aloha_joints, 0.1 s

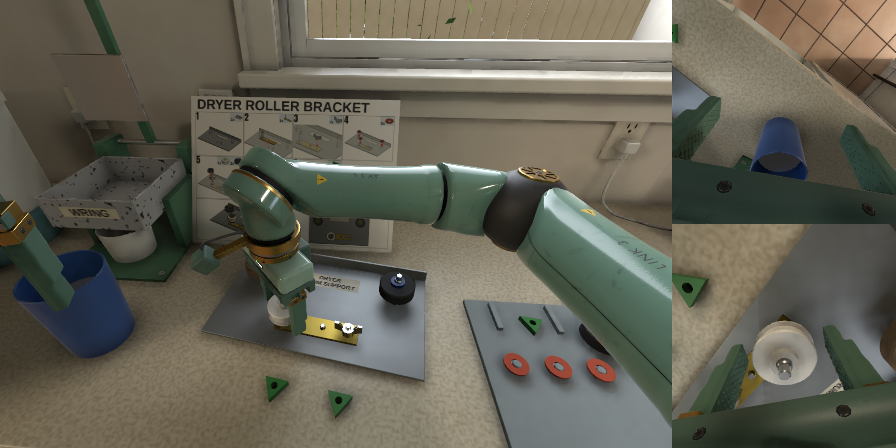R joints 96 19 -84 94 -132 116 -74, 490 -47 945, 0 0 -100, 94 35 0, 70. L joints 132 47 -94 113 160 -123 110, 417 201 1125, 0 0 -100, 0 100 0, 110. Torso joints 276. Base. Head -18 36. Camera 175 -27 1326, 77 -25 -59, -31 -95 0
[2.298, 0.825, -1.642, 1.971, 2.793, -2.148, 1.917, 1.00, 1.669, 0.334, -1.474, 1.646, -2.312, 2.021, -1.298, 0.64, 0.276, 0.000, 0.000, 0.000, -0.315, 0.629]

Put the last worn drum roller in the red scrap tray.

[2.299, 0.825, -1.642, 1.971, 2.793, -2.148, 1.917, 1.00, 1.671, 0.334, -1.473, 1.647, -2.311, 2.023, -1.298, 0.64, 0.276, 0.000, 0.000, 0.000, -0.315, 0.630]
